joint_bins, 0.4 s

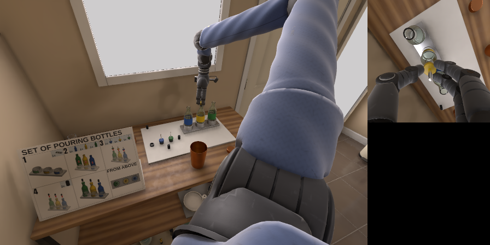R joints 1 116 -25 92 -65 26 -19, 493 -891 213, 0 1 -100, -35 94 1, 17, tips 0 -21 176, 15 20 178, -15 18 178. Torso joints 753. Base. Head -57 36. Camera 101 -84 703, 44 -67 -59, -84 -54 0

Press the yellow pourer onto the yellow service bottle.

127 126 128 128 129 125 129 3 128 128 128 128 128 128 128 128 128 128 128 128 128 128 128
